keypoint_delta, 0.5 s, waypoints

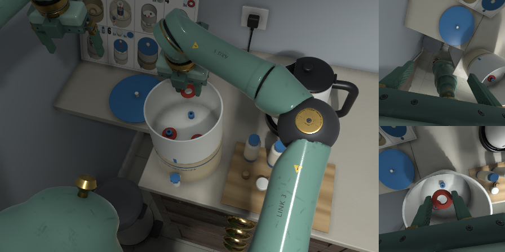R -41 658 490, 4 99 12, 96 0 -29, 39. L -300 566 548, 0 100 0, 99 0 -14, 110. Camera 919, -5 86 50, 100 6 0

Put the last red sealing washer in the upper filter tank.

R500591502504500500495501503 L501500500
